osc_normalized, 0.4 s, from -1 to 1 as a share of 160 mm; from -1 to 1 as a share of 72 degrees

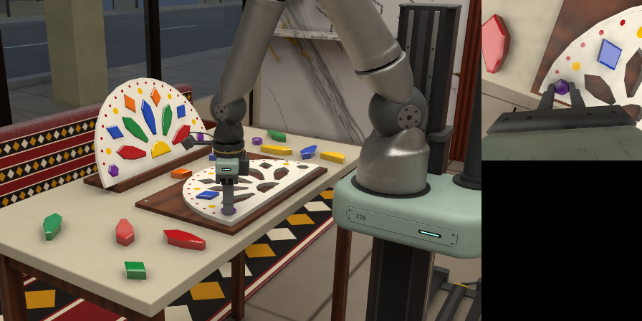R 212 -303 37, 0 0 -100, -86 -51 0, 28. Base. Camera 1150 330 527, -80 -51 -32, -54 84 1

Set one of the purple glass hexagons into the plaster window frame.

[0.001, -0.001, -0.002, 0.000, 0.000, 0.000, 0.21, 0.000, 0.000, 0.000]
